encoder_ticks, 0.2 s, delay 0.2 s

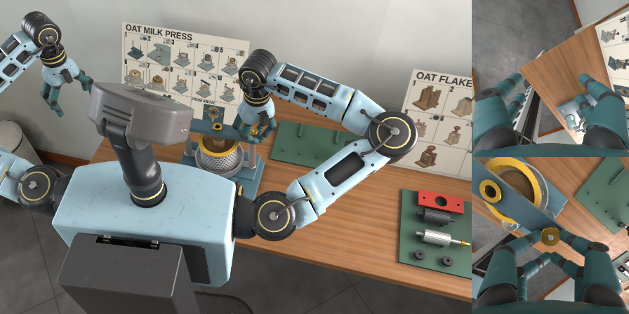R joints 122 57 -97 126 -65 95 -50, 351 -172 247, 1 1 -100, 51 -86 -1, 22, tips 19 -18 130, 19 19 130, -19 6 126, -19 -5 126. L joints 110 73 -85 111 -75 111 3, 401 328 270, 0 0 -100, 79 -61 0, 84, tips 18 50 131, 19 -50 131, -19 -50 131, -19 50 131. Torso joints 691. Base. Camera -347 -228 1083, 59 9 -80, 13 -99 -2
3431,2691,945,3487,1312,3125,1476,22,19,-18,130,19,19,130,-19,6,126,-19,-5,126,3303,2884,1082,3313,1193,3307,2079,84,18,50,131,19,-50,131,-19,-50,131,-19,50,131,691,0,0,2048

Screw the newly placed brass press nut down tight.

3511,2633,862,3475,1343,3070,2211,7,19,0,123,19,-9,117,-19,-7,119,-19,8,119,3302,2884,1082,3312,1192,3307,2078,83,18,50,131,19,-50,132,-19,-50,131,-19,50,131,691,0,0,2048
